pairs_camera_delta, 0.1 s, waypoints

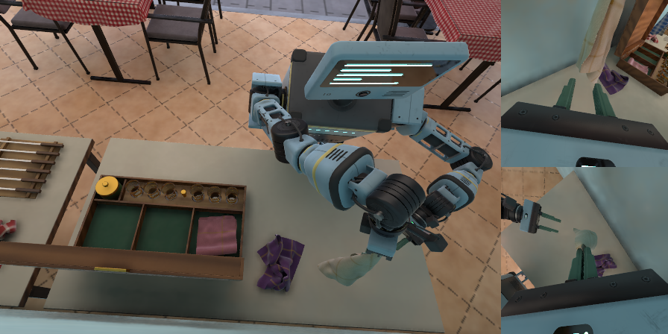R 298 184 611, 24 61 76, -43 77 -48, 2. L 430 251 840, -78 63 2, -58 -72 38, 34. Base. Camera 1022, 6 -50 -86

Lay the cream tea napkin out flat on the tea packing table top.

R: position x=+0 y=+1 z=+0 rotation rx=-0.2 ry=+0.3 rz=+0.7 grip=-2 | L: position x=-17 y=+8 z=-10 rotation rx=+0.1 ry=-0.2 rz=-0.4 | base forward=+0 left=+0 turn_left=+0.0
